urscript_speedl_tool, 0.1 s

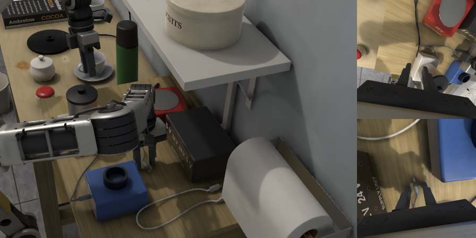R -33 941 929, 7 99 -13, -89 0 -45, 30. L -204 794 1143, 13 97 -21, 50 -25 -83, 29. Camera 954, 4 64 77, 100 -6 0

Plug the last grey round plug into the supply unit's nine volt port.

speedl(in_tool([0.000, 0.000, 0.000, 0.00, 0.00, 0.00]), a=5) # right
rq_move(255) # right
speedl(in_tool([0.000, 0.000, 0.000, 0.00, 0.00, 0.00]), a=5) # left
rq_move(188) # left
